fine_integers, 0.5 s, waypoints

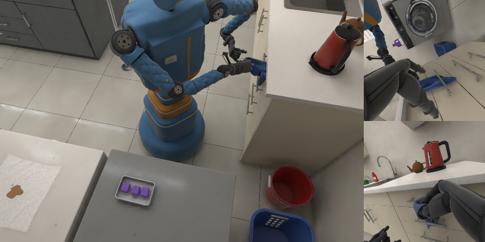R 261 398 873, -48 69 -54, 70 67 24, 0, tips 17 37 125, 24 51 125, 6 52 125, -13 48 121. L 109 532 726, 84 48 -26, -50 87 0, 66, tips 17 11 123, 29 -101 125, 6 -43 75, -13 -40 67. Camera 939 -480 1888, -45 28 -85, 54 84 -1
26092,39818,87313,-7372,-21056,-7220,0,1655,3650,12508,2378,5064,12497,560,5172,12540,-1264,4780,12075,10929,53165,72631,-4795,17852,3653,6647,1651,1083,12253,2852,-10083,12518,560,-4344,7509,-1310,-4012,6658

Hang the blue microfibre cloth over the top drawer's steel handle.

26035,39659,86168,-7312,-21421,-7123,55,1965,6147,11598,2297,3880,12047,560,4427,12175,-1248,4815,12070,10959,53151,72628,-4798,17851,3655,6624,1664,1094,12267,2831,-10356,12422,560,-4323,7477,-1337,-4017,6608
